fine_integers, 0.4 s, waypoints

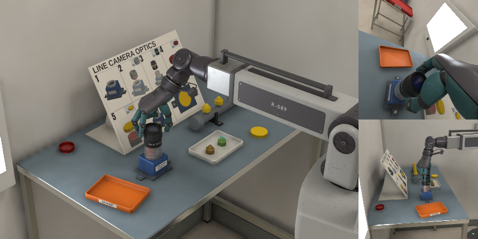R 645 -10 146, 0 0 -100, 64 77 0, 70, tips 15 5 122, 23 90 123, 7 90 123, -8 31 78, -18 32 70. Camera -174 1270 1079, 43 -75 -51, -87 -50 1
64478,-957,14621,10741,29496,7,6994,1460,487,12218,2337,8965,12277,654,8996,12311,-832,3105,7799,-1842,3243,7032

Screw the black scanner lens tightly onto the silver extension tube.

64460,-929,14599,3484,31209,-37,7040,1505,451,12229,2334,8961,12279,652,8965,12311,-838,3068,7708,-1797,3194,7028
